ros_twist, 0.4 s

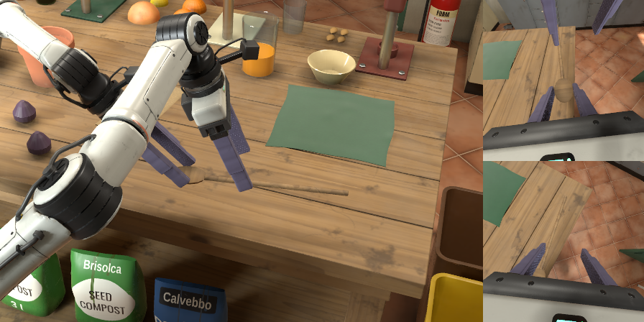R 608 -112 173, 34 -17 -93, -43 -90 1, 88. L 544 -10 108, 57 -39 -72, -57 -82 0, 46. Camera 173 -894 886, 38 69 -62, 89 -46 4

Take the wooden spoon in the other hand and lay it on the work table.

right_twist: {linear: {x: 0.098, y: 0.084, z: -0.016}, angular: {x: -0.10, y: -0.21, z: -0.25}}
right_gripper: {position: 0.088}
left_twist: {linear: {x: -0.079, y: 0.049, z: 0.022}, angular: {x: 0.01, y: 0.01, z: 0.13}}
left_gripper: {position: 0.036}
